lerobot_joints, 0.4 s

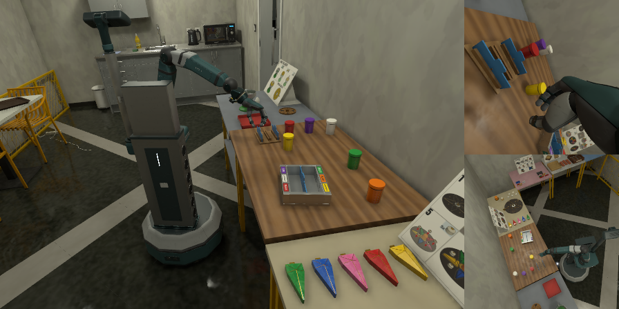R joints 106 10 108 16 -41, -106 -544 138, -45 -13 -88, 28 -96 0, 23, tips 16 28 124, 22 65 125, 4 66 125. Torso joints 472. Base. Camera -1359 -602 691, 86 14 -50, 12 -99 -6
{"j1.pos": 105.8, "j2.pos": 10.2, "j3.pos": 108.0, "j4.pos": 16.5, "j5.pos": -41.4, "grip.pos": 24, "thumb_x.pos": 15.6, "thumb_y.pos": 27.7, "thumb_z.pos": 124.4, "index_x.pos": 21.5, "index_y.pos": 65.4, "index_z.pos": 124.9, "middle_x.pos": 4.3, "middle_y.pos": 65.7, "middle_z.pos": 125.5, "t1.pos": 472.3, "forward.pos": 0.0, "left.pos": 0.0, "turn_left.pos": 0.0}

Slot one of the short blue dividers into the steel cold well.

{"j1.pos": 105.8, "j2.pos": 10.2, "j3.pos": 108.0, "j4.pos": 16.5, "j5.pos": -41.4, "grip.pos": 24, "thumb_x.pos": 15.6, "thumb_y.pos": 27.6, "thumb_z.pos": 123.8, "index_x.pos": 21.4, "index_y.pos": 65.9, "index_z.pos": 124.9, "middle_x.pos": 4.3, "middle_y.pos": 66.2, "middle_z.pos": 125.7, "t1.pos": 472.3, "forward.pos": 90.4, "left.pos": -0.4, "turn_left.pos": -0.5}
